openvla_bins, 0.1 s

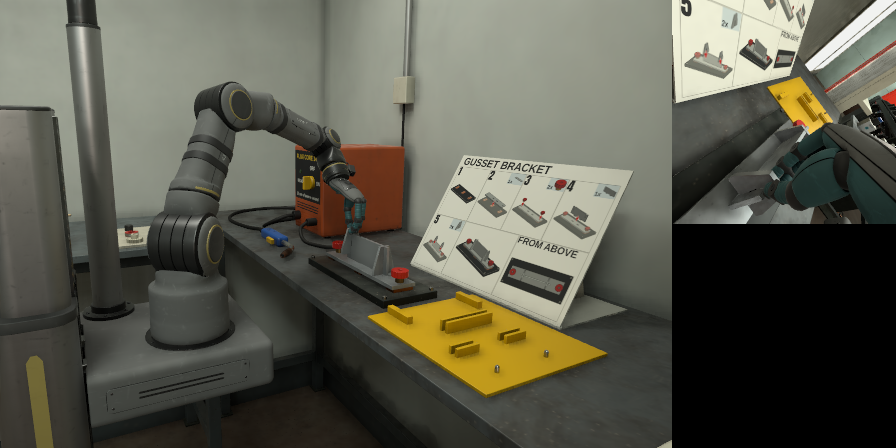R 38 9 1108, -3 98 17, 59 16 -79, 2, tips 13 31 105, 17 47 105, 4 46 107. Base. Camera 336, 1 -98 -21

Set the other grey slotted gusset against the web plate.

128 128 128 128 128 128 16 128 127 128 128 129 128 128 130 128 128 128 128
